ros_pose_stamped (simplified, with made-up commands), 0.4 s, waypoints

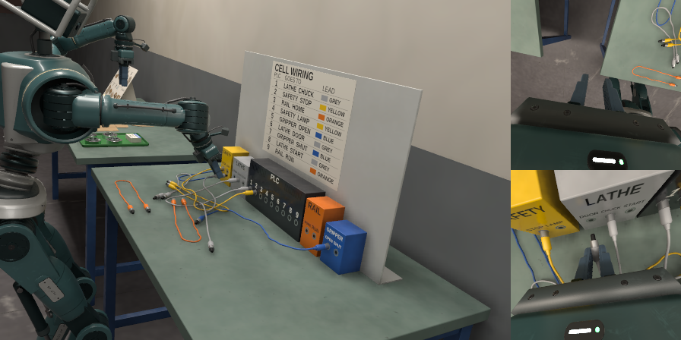R 574 -16 66, 51 -1 -86, 0 -100 1, 13. L 328 360 313, 0 0 -100, 0 -100 0, 28. Base. Camera -97 -1420 572, 48 83 -29, 88 -47 11
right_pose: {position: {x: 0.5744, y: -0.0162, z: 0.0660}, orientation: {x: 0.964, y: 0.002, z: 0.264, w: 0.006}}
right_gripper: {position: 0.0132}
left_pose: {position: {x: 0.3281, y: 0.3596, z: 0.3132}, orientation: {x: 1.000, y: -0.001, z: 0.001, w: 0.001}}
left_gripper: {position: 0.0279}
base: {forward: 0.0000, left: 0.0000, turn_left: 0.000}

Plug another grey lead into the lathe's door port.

right_pose: {position: {x: 0.5790, y: -0.0176, z: 0.0607}, orientation: {x: 0.964, y: 0.000, z: 0.265, w: 0.006}}
right_gripper: {position: 0.0000}
left_pose: {position: {x: 0.3279, y: 0.3598, z: 0.3142}, orientation: {x: 1.000, y: -0.001, z: 0.001, w: 0.001}}
